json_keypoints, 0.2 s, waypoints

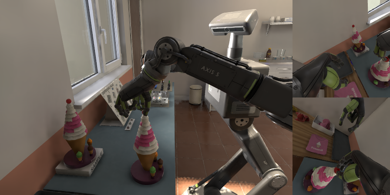R 456 168 349, 2 1 -100, 50 87 2, 6, tips 15 35 124, 24 55 126, 6 56 125, -10 40 66, -22 39 59. L 474 354 416, -2 -18 -98, -100 8 0, 44, tips 15 -17 124, 24 -76 126, 6 -76 125, -10 -40 66, -21 -39 60. Base. Camera 423 848 648, 3 -94 -35, -100 -2 -4
{"right": {"points": [452.7, 166.8, 468.6, 449.3, 157.1, 348.4, 462.1, 179.3, 349.0], "thumb": [15.4, 35.0, 124.3], "index": [24.0, 55.4, 125.7], "middle": [6.1, 55.8, 125.4], "ring": [-10.0, 40.0, 65.9], "little": [-21.7, 39.4, 59.2]}, "left": {"points": [475.5, 375.5, 533.5, 441.8, 356.3, 415.5, 505.4, 351.0, 415.5], "thumb": [15.1, -17.2, 124.3], "index": [23.8, -75.9, 125.6], "middle": [6.2, -76.2, 125.4], "ring": [-9.9, -40.4, 66.0], "little": [-21.1, -38.9, 59.8]}, "base": [0.0, 0.0, 0.000]}

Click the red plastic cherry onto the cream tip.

{"right": {"points": [453.0, 166.8, 465.4, 450.8, 159.3, 345.3, 460.7, 176.7, 345.7], "thumb": [15.4, 39.0, 124.3], "index": [24.0, 55.4, 124.7], "middle": [6.1, 50.7, 125.4], "ring": [-10.0, 40.0, 66.1], "little": [-21.5, 39.4, 59.2]}, "left": {"points": [475.6, 375.5, 533.3, 441.8, 356.4, 415.3, 505.6, 351.1, 415.3], "thumb": [15.6, -16.8, 124.2], "index": [23.7, -76.0, 125.6], "middle": [6.4, -76.8, 125.7], "ring": [-9.9, -40.5, 66.0], "little": [-20.9, -38.8, 59.8]}, "base": [0.1, 0.0, 0.000]}
